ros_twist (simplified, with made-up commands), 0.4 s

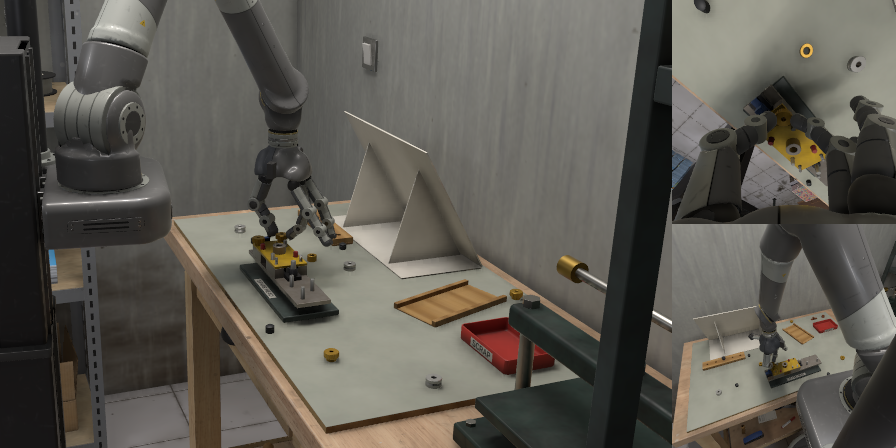R 407 212 110, 0 0 -100, 83 -56 0, 18, tips 0 -22 175, 30 95 176, 0 19 177, -30 108 170. Base. Camera 55 -1498 707, 25 91 -32, 97 -25 3

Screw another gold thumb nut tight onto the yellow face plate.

twist: {linear: {x: 0.000, y: 0.000, z: 0.000}, angular: {x: 0.00, y: 0.00, z: -0.07}}
gripper: {position: 0.023}
thumb: {thumb_x: 0.000, thumb_y: -0.025, thumb_z: 0.006}
index: {index_x: 0.000, index_y: 0.000, index_z: 0.000}
middle: {middle_x: 0.000, middle_y: 0.041, middle_z: 0.013}
ring: {ring_x: 0.000, ring_y: 0.000, ring_z: 0.000}
cmd_vel: {linear: {x: 0.000, y: 0.000}, angular: {z: 0.000}}
